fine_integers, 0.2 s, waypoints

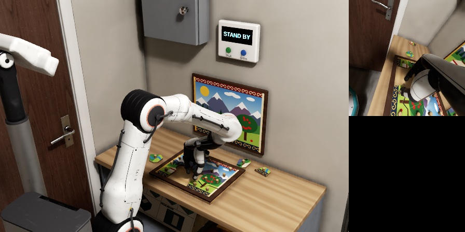R 544 -2 68, -14 11 -98, 51 86 2, 9, tips 21 44 176, 22 89 178, 9 60 100, -14 57 91, -30 54 81. Base. Camera -583 -567 952, 78 44 -45, 47 -88 -5
54370,-176,6808,-7828,-28700,-1047,948,2114,4369,17630,2190,8916,17814,919,5977,10019,-1387,5712,9128,-2999,5403,8058,0,0,0

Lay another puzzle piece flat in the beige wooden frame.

56352,3846,7658,-8271,-28910,-1067,924,2115,4392,17629,2175,8842,17777,873,5977,10308,-1392,5713,9280,-2951,5466,8258,-2,-1,-1
